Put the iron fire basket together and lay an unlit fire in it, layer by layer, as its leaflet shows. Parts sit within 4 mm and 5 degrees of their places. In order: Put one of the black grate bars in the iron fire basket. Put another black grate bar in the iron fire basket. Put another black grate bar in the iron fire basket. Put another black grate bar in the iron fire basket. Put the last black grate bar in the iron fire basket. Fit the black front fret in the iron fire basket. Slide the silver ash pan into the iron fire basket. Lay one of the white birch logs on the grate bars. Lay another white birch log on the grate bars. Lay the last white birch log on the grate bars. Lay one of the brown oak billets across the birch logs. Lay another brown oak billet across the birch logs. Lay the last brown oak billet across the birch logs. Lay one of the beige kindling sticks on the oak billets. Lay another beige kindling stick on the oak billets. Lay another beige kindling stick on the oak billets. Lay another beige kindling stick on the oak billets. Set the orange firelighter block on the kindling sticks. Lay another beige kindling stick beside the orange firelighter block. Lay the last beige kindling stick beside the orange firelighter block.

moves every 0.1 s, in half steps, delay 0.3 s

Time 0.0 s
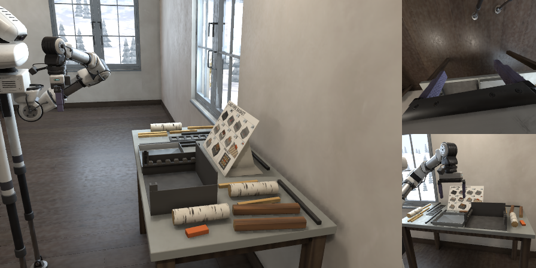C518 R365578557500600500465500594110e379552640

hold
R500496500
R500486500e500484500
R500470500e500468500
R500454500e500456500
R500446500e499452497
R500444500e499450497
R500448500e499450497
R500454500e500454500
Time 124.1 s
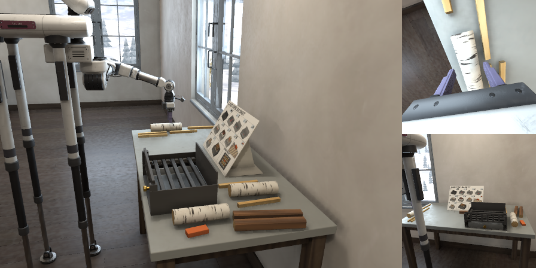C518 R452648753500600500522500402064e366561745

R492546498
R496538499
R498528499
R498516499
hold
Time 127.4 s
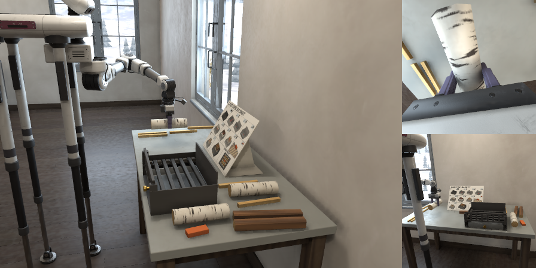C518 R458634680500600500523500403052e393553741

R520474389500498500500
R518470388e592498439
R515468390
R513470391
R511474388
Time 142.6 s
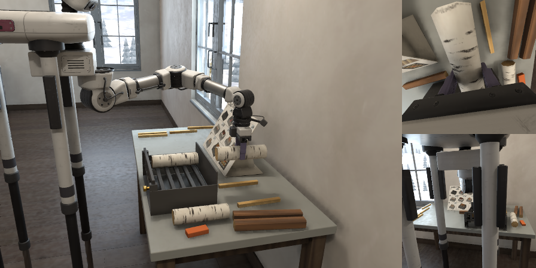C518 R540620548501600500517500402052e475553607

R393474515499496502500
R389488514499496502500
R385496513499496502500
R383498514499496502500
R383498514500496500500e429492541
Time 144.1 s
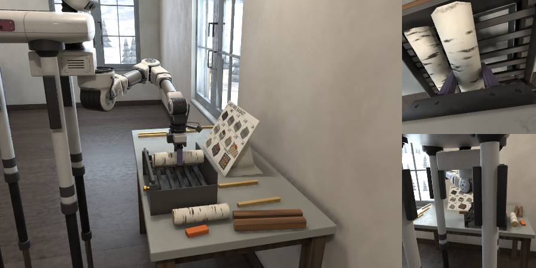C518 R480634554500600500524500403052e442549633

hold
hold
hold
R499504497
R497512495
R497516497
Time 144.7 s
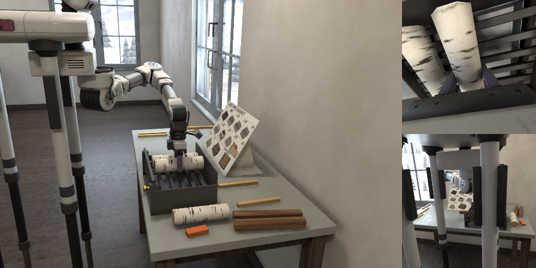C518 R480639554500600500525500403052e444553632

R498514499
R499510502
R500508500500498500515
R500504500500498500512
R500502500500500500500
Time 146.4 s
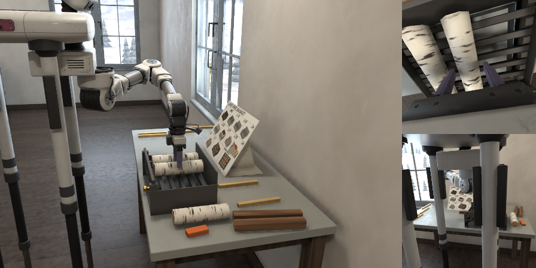C518 R480631553500600500525500403064e443550632

R553508401e604520421
R550516400
R549520402
R549526402
R550530405
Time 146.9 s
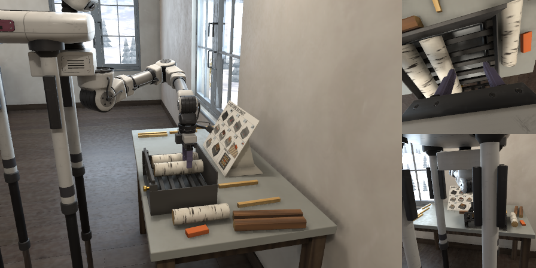C518 R491626533500600500525500403064e462548619

R552534405
R553538410
R543558429
R531572455
R517570480
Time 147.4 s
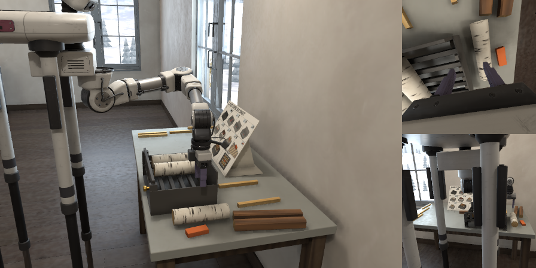C518 R504633508499600500525500403064e482554596

R506552494
R500528500
hold
hold
hold
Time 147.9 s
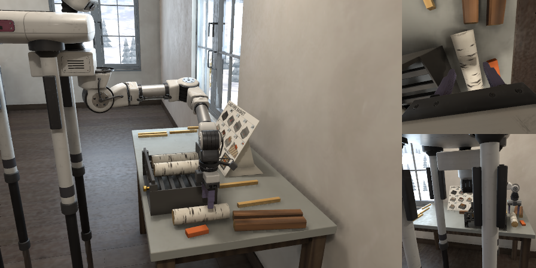C518 R509648500500600500525500403064e488563584

hold
R485510495
R471522493
R469534491
R483540495
R490544497
R494544500
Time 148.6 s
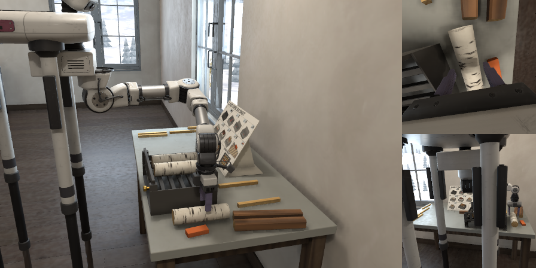C518 R506650499500600500525500403064e488565584

R494536500
R496526499
R500514500
hold
hold
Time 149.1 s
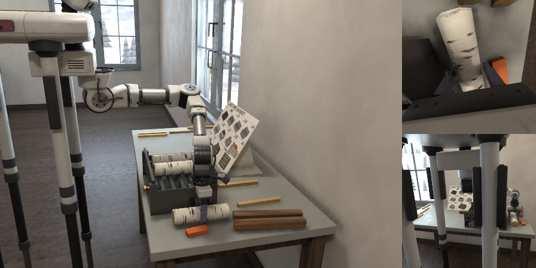C518 R503661499500600500525500403064e489570582

R500500500500502500475
hold
hold
hold
hold
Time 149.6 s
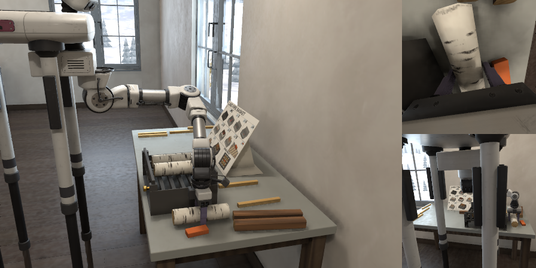C518 R503662499500600500525500403064e489571582

hold
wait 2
R500472500
R502442501
R504410501
R501394504
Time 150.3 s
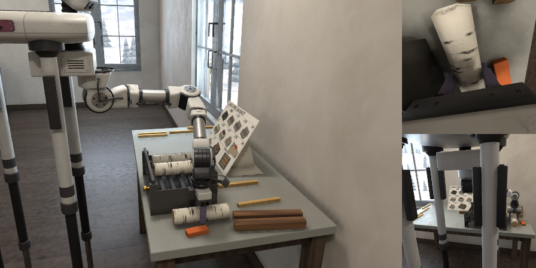C518 R503662499500600500524500403052e489571582

R500384508
R495382515
R489382524e479444535
R481386534e472446544
R471400552
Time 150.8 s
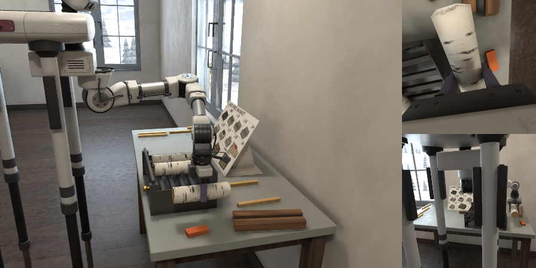C518 R504638500500600500524500403052e488559585

R464418570
R454440586
R450460593499498502500
R448488595
R450516587
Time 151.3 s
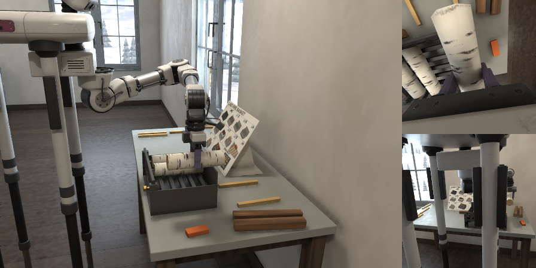C518 R497614512500600500524500403052e479546598

R463558560
R478592531
R492608512502500501500e510554507
R498604506e517558499
R503580503
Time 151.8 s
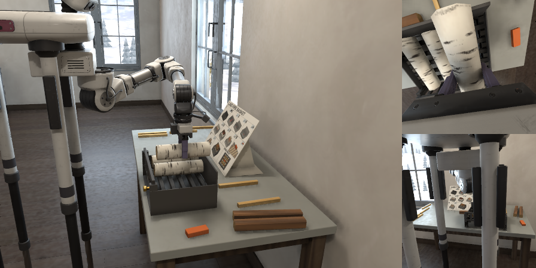C518 R485618531500600499525499403052e462544618

R504552501
R504524501
hold
hold
hold
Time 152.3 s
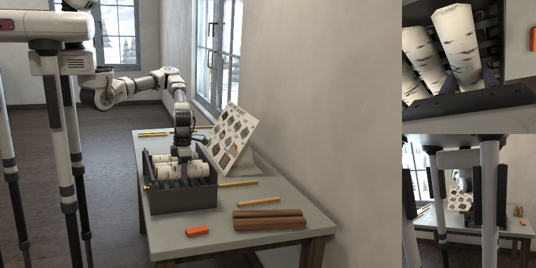C518 R485638533500600500525500403052e465556618

hold
R497506501
R495514503
R496518501
R496516501
R498512499
R498508499500500500514
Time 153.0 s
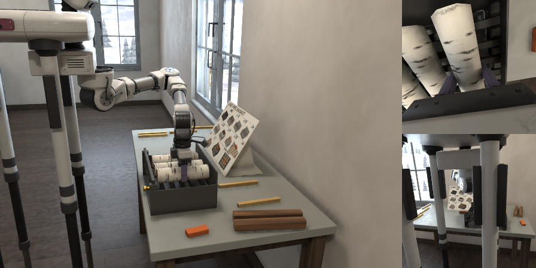C518 R485640533500600500525500403052e465558618

R500504500500500500512
hold
R500500500
hold
hold
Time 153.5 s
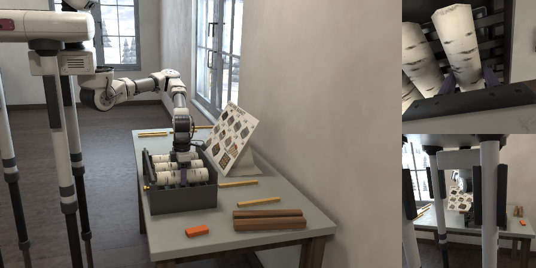C518 R485643533500600500525500403062e466559618

hold
hold
R499474502
R504444501
R517414493
R535408482500502500500
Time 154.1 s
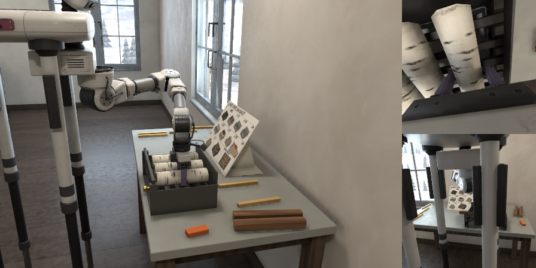C518 R485643533500600500525500403064e466559618

R563426465500504500500
R586454453500504500480
R599474445500506500500
R601482439500506500500
R600486441500506500500
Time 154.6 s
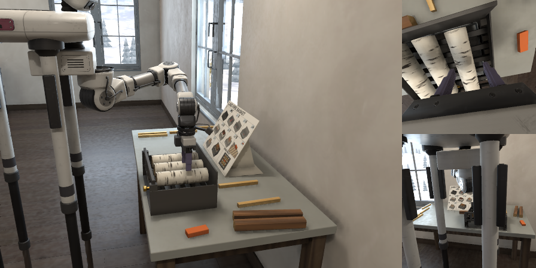C518 R491625530500600500524500403064e467550615

R601492443498506499500
R601506443499506497500
R599524443501504498500
R594538445501504498500
R591548449501506498500
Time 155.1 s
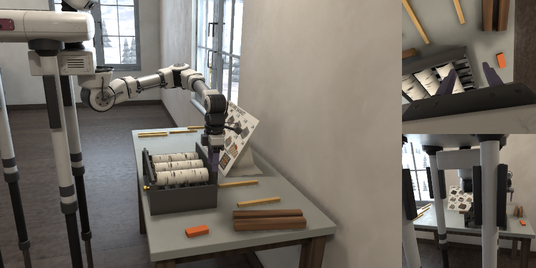C518 R516620516499600500519500402054e480551598

R591556451499506497500
R591564451
R591566449501504498500
R589568450501506498500
R579570453
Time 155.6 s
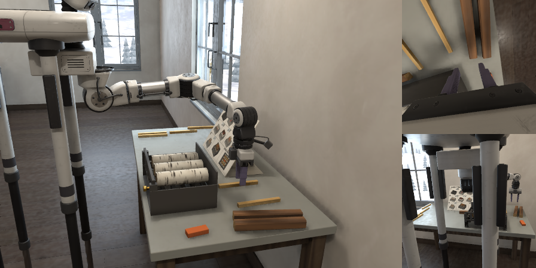C518 R540629502499600500514500401044e491559577

R567574460499504497500
R544566474
R523554488501502496500
R509530499
hold
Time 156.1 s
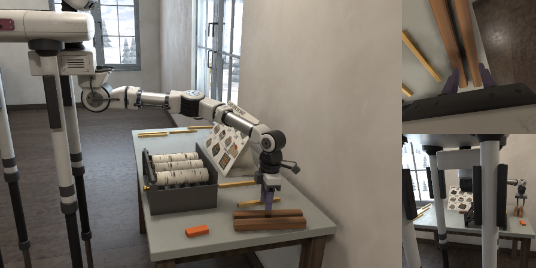C518 R560646491498600500511500401044e494572549

R502502501
hold
hold
hold
R501520503
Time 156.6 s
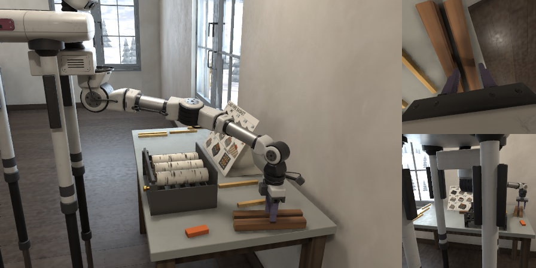C518 R563653489500600500510500401044e493576543

R501538503
R501544503
R502534501
R502518501
hold
hold
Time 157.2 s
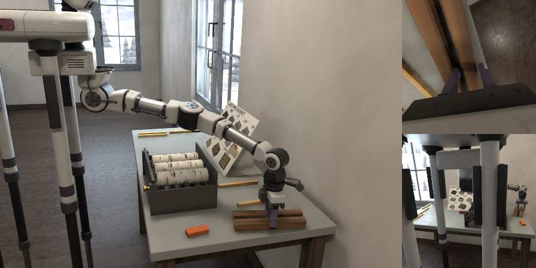C518 R564660490500600500510500401044e492579541

R500500500500500500475
hold
hold
hold
hold
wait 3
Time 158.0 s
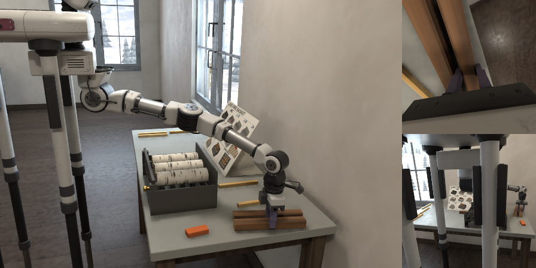C518 R564661490500600500510500401032e492581540

R499472497
R499440497
R496406501500504500500
R488392511500508500500
R475390526500516500500
R462396541499524502500
R447406555499532502500
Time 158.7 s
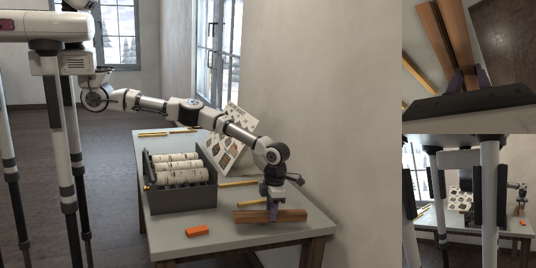C518 R563651489500600500509500400031e493575543

R438412565499536502500
R431426573499540502500
R431438575499542502500e471464608
R429454574501542503500e467476599
R430462570501542503500
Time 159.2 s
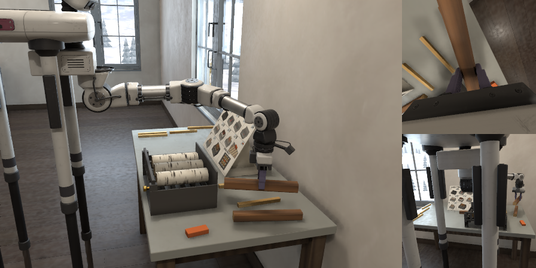C518 R553626500501600500488500401031e493559567

R430472570499542502500
R431480575499544502500
R429488574499544502500
R430496570499542502500
R429500566500542500500
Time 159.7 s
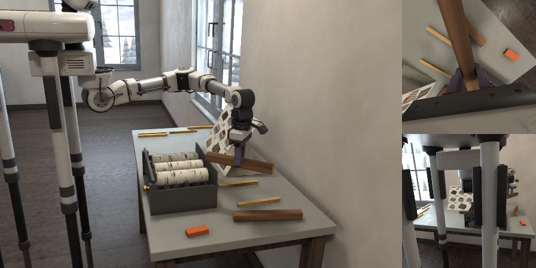C518 R536615518501600500453500412031e484552592

R431500567500542500500
R431500569501542503500
R430500570501542503500
R428504570499542502500
R431510569500542500500
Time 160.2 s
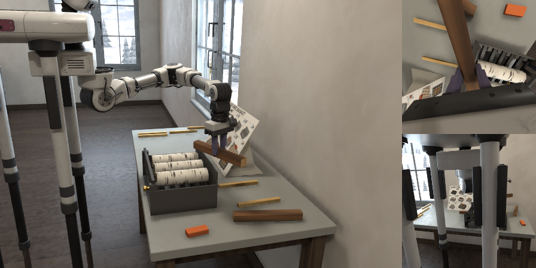C518 R518614535501600500424501435031e470551612

R434528563499540502500
R441542555499534502500
R458548533499520502500
R479542512500508500500
R494528500
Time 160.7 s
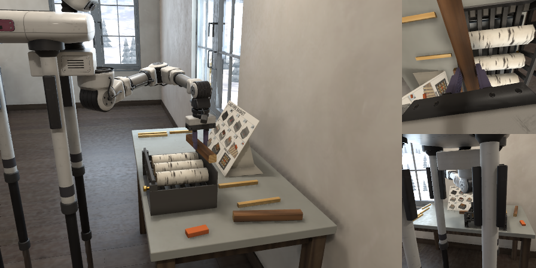C518 R501616552500600500406500466031e451553628

hold
hold
hold
hold
R500506500
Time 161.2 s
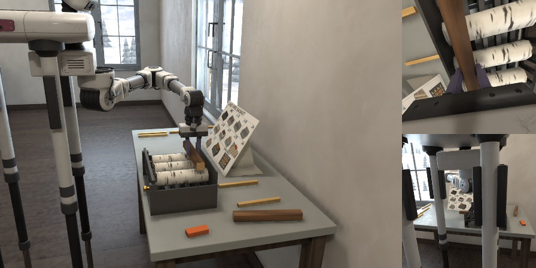C518 R495625556500600500403500475031e446557632

R499514502502502501500
R499518502
R502518501500500500500
R500514500
R500510500500500500515e499510502
R499504502500500500513e497512503
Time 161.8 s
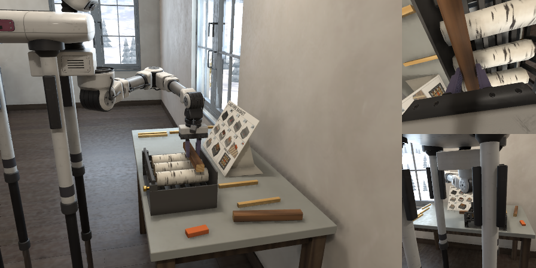C518 R495627557500600501403500475031e446558632

Re497506503
hold
hold
hold
hold
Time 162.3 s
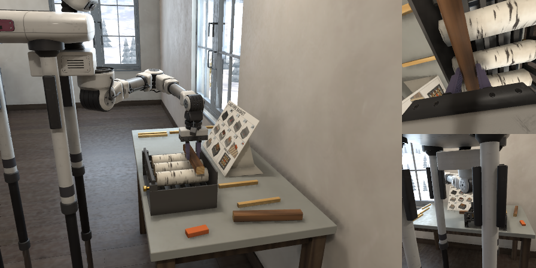C518 R495629557500600500403500475034e446560632

hold
R501472498
R507444492500496500500
R534434473501480498500
R564448449500464500500
R586472430500452500500
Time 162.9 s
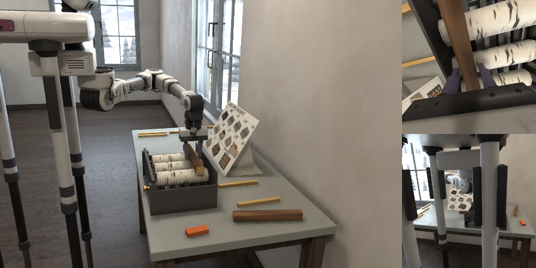C518 R495628557499600500403499475044e446559632

R594492425500448500500
R596506425500446500500
R596512427500446500500
R593526428501446498500
R590540432501448498500
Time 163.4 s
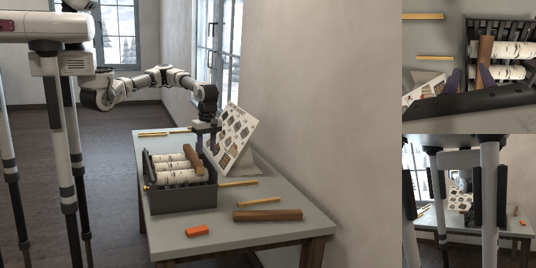C518 R511617544500600500415500447044e462553620

R585550436501448498500
R580556437501450498500
R581558435501452498500
R581562433501452498500
R580564431499452497500
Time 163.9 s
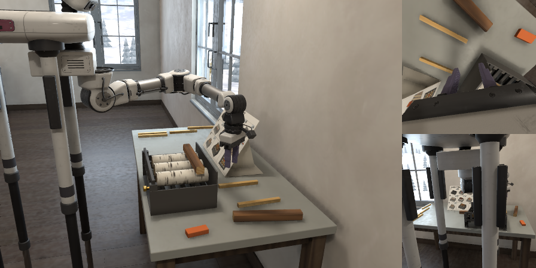C518 R534624527499600500448500415044e481557599

R578568432501452498500
R573572441501456498500
R567572452501460498500
R547566471501474498500
R528552484501486498500
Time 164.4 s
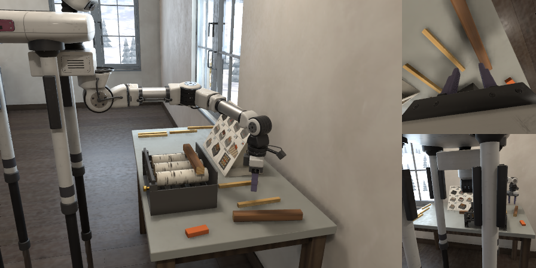C518 R553639510499600500487500401044e492567573

R512532495
hold
hold
hold
hold
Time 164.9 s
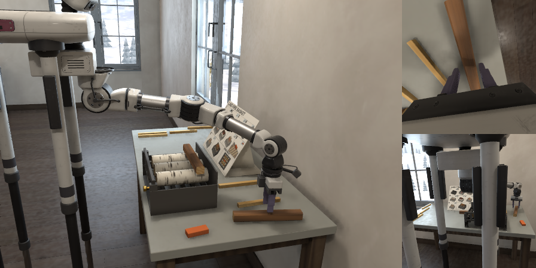C518 R564653502499600500508500400044e493576555

R502516501
R503530499499500497500
R503542497
R503538499
R500534500
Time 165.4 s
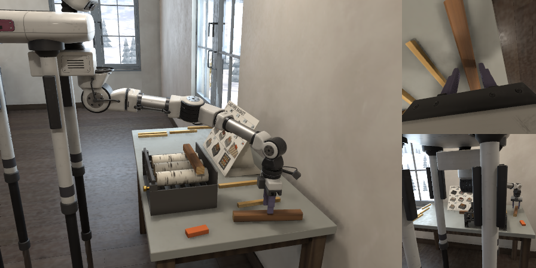C518 R564655502499600500508500400044e493577555

R499524502
hold
R500504500
hold
R500500500500500500475
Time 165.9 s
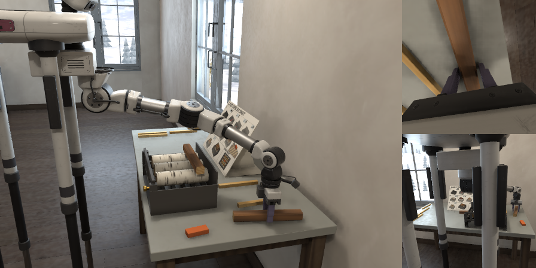C518 R564663502500600500508500400044e493581553

hold
hold
hold
hold
hold
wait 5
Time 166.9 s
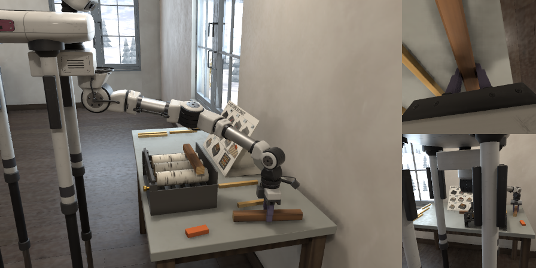C518 R564663502500600500508500400032e493582553

hold
R497476501500502500500
R494448505
R486414510500508500500
R479396514500512500500
R469390518499518502500
R464394520499520502500
R459398523499522502500
